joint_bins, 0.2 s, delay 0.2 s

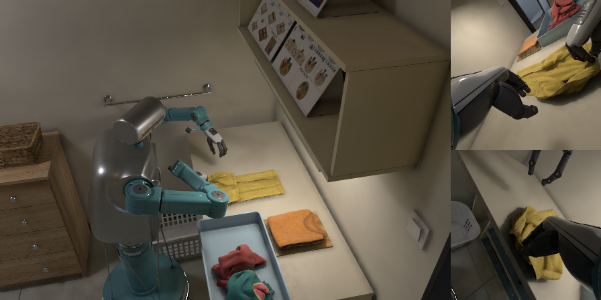R joints 88 7 -98 128 36 -95 94, 355 63 31, 0 0 -100, 90 44 0, 0, tips 14 42 126, 19 50 125, 5 49 126. L joints 48 65 -28 127 81 -65 -2, 470 221 118, 9 -11 -99, -64 76 -14, 34, tips 15 -23 125, 21 -71 125, 4 -71 125. Torso joints 208. Base. Camera 250 -1426 1378, 13 79 -60, 98 -18 -3

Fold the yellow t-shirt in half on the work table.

129 128 129 129 129 126 128 1 128 121 129 128 134 130 128 132 129 128 128 128 128 128 128 128 89 128 128 128 128 128 128 128 128 128 128 128 128 128
